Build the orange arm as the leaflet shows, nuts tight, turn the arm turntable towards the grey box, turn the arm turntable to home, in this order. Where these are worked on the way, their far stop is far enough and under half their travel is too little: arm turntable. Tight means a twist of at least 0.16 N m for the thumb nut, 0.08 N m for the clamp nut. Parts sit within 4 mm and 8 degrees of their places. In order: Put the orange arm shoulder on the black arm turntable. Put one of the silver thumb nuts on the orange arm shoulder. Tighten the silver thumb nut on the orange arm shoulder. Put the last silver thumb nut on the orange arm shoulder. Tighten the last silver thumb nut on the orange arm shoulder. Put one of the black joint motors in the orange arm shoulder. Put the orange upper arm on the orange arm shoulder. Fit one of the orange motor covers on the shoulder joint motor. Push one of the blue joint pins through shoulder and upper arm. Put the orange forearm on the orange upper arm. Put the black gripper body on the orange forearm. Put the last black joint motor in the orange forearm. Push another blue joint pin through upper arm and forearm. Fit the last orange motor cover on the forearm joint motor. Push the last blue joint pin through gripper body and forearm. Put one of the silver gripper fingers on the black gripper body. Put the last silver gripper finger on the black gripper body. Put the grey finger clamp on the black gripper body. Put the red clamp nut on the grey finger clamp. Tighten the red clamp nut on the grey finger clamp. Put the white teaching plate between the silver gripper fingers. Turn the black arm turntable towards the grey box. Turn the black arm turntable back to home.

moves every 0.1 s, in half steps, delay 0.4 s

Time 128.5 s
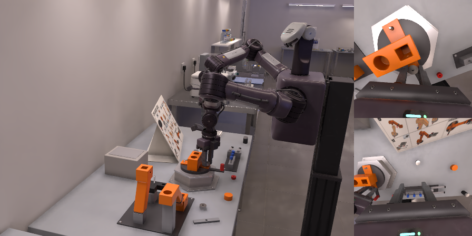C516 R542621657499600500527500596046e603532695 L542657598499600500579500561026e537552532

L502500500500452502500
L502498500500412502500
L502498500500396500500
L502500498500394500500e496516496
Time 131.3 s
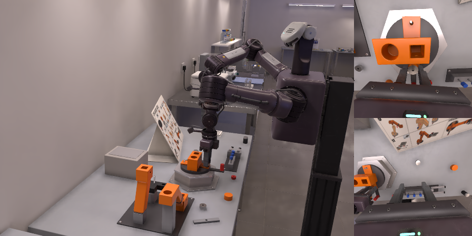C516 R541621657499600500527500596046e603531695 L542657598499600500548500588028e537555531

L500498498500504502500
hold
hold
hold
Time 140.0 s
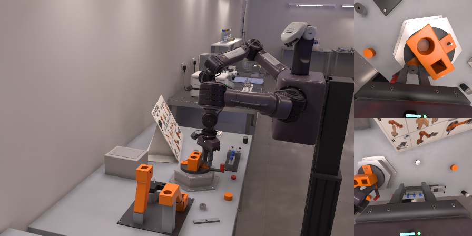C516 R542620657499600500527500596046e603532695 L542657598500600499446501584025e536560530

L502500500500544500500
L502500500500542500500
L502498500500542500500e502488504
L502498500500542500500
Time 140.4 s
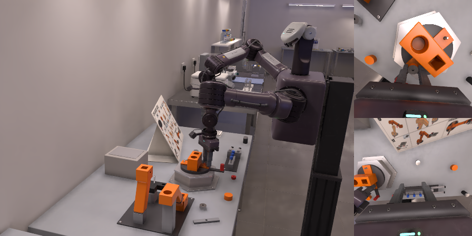C516 R541620657499600500527500596046e603532695 L542657598499600499464500593027e536559530

L502498500500542500500
L502498500500540500500
L502500500500540500500
L502500500500542500500
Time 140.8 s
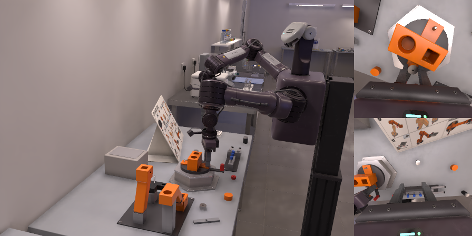C516 R541621657499600500527500596046e603532695 L542657598499600499495501600027e537557531

L502500500500544500500
L502500498500544500500
L502498498500544500500e502488506
L504498498500542500500e501486508
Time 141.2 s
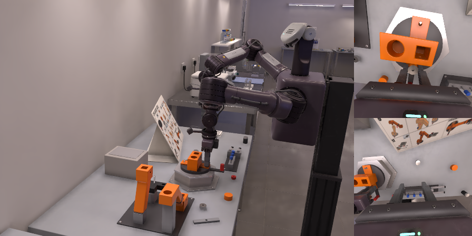C516 R541620657499600500527500596046e604532695 L542657598499600500525501597026e537556531

L502498498500542500500
L502498500500542500500
L502498500500540500500
L502498500500538500500
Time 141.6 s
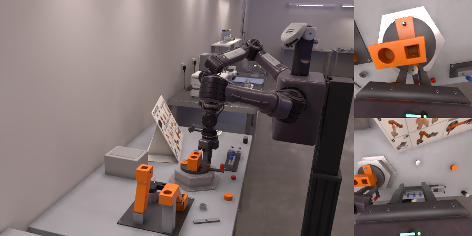C516 R541620657499600500527500596046e604532695 L542657598499600500555500583027e537554532

L502498500500522502500
L502498500500508502500
hold
L502498498500504500500
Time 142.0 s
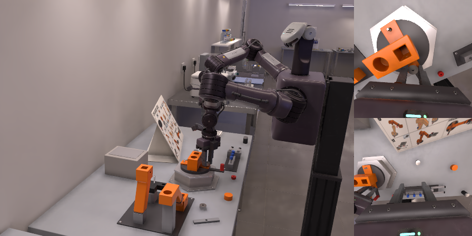C516 R541621657499600500527500596046e603532695 L542657598500600500579500562026e537552532

hold
hold
L502498498500504500515
L502498498500504500509
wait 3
L502500500
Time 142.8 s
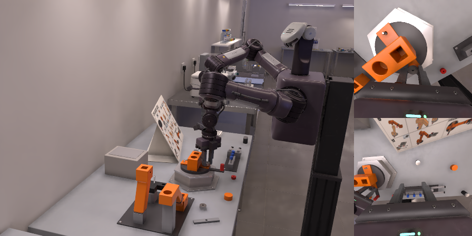C516 R542620657499600500527500596046e603532695 L542657598499600500584500555025e537552532

hold
hold
hold
L502498500
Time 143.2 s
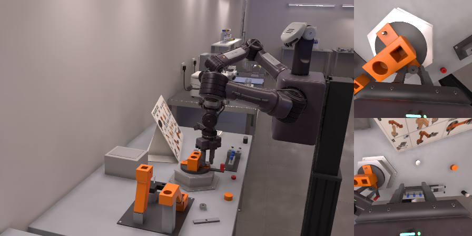C516 R542620657499600500527500596046e603532695 L542657598499600500584500554034e537552532

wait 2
L502482500
L500462500500498500500
L500440498
L502430494500496500500
L501442480498486500500
L499464464498476500505e515484465
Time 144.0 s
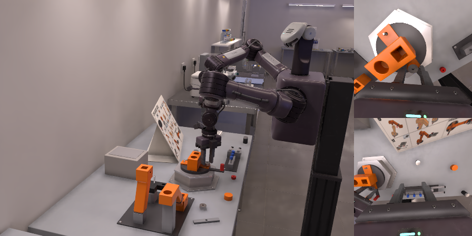C516 R541621657499600500527500596046e603532695 L542654598499600500584500554034e538551532

L495484454500470500500
L496498448500466500503
L496506444500464500500
L494508443500464500504
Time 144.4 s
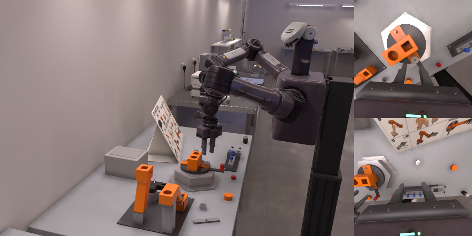C516 R542620657499600500527500596046e603532695 L542641595499600500580501560034e541546527

L496508446500464500500
L496506446498464500503
L496506446498466500500
L496506448500466502504e527514454
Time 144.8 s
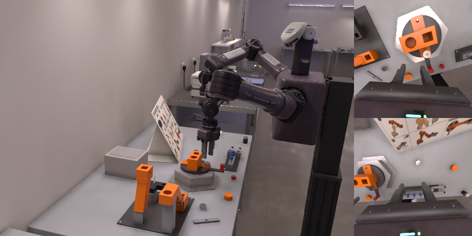C516 R541621657499600500527500596046e603532695 L540641583499600500561500579037e545547515

L496508450500464502500
L498512450500464500500
L496518448500464500500
L494522445498464500500
